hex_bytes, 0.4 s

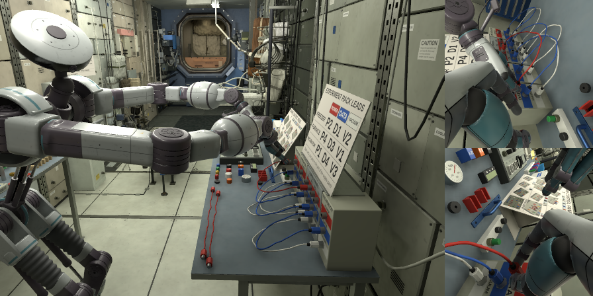R 275 488 1283, 65 76 -3, 4 0 100, 4, tips 20 41 152, 26 74 155, 9 56 79. L 197 431 1439, 65 76 7, -11 0 99, 16, tips 21 -33 153, 23 -83 155, 9 -54 93. Base. Camera 653, 0 32 95, 100 1 0

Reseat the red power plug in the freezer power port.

7D566C603800800800FFF80F802800800800800800800800800800800800800800DDA8008008008008008008008008008048007FE
